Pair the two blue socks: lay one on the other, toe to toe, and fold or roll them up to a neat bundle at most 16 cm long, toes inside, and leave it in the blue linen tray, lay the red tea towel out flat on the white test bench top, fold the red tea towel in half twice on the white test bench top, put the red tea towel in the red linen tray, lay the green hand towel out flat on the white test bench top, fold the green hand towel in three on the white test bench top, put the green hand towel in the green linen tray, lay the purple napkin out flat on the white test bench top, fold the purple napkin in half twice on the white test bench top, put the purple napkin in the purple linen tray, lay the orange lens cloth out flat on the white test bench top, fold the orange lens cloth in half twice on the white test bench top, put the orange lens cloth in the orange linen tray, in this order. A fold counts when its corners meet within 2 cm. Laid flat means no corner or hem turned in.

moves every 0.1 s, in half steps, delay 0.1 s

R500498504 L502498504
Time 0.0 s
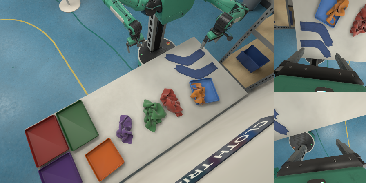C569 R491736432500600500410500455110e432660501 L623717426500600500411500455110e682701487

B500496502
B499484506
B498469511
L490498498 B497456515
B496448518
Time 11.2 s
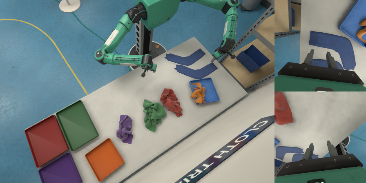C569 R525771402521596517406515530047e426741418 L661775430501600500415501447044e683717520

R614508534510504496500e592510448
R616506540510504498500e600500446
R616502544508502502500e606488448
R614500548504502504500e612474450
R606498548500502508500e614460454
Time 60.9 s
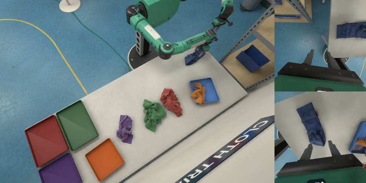C569 R627773446494600496542499409056e544715413 L669768502496600495406494465044e685714597

R480484444500528496500 L490508474492530506504
R478486444500528496500 L488508476490530504500
R478488444500530496500 L488510478490530504500
R480484444500530496500 L490508476490530506497
R480486444500528498500 L490508476492530506500
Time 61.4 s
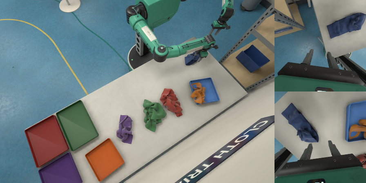C569 R622769429497600499513499401056e532714405 L667771494488599488401487496048e686715593

R480488444502528498500 L488508478492530506500
R480488446502528496500 L486510478490530506500
R482490448500530496500 L488512478488528504500
R484492450500530498500 L488512480486526504500
R486492452500528500500 L486514480484526504500
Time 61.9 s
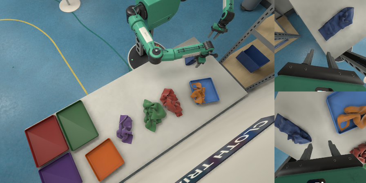C569 R618767415499600500489500401056e526714402 L664774489479597485404483522045e687716589

R488494452500528500500 L486516480482526504500
R490496454498530500500 L486516480480526504500
R490498454498530500500 L486518482480524504500
R490498454500528500500 L484518484480524506500
R490498454500528498500 L484518484482524506500
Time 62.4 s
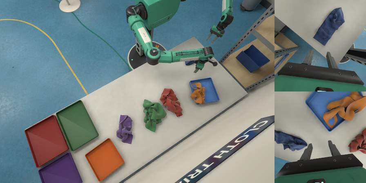C569 R615766401499600500460500408056e522714400 L661780483470592474414486549045e687719589

R490498454500530498500e496496498 L484518482482526504500
R490498456500530500500 L484520482480526504500
R492496456498530500500 L486520482480524504500
R492498458498528500500 L486518482480524504500e504506484
R492498456500528500500 L484518482482524504500
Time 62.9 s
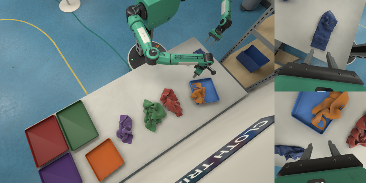C569 R613766389500600500436500423056e521713400 L657785478458585467429492570045e688721587

R490498456500530500500 L484520482482524504500
R490498456500530500500 L478532482484520506500
R492500458500528500500 L472542480488512506500
R492498466498522500500 L470544482492506504500
R494498476498516500500 L474536486496502504500
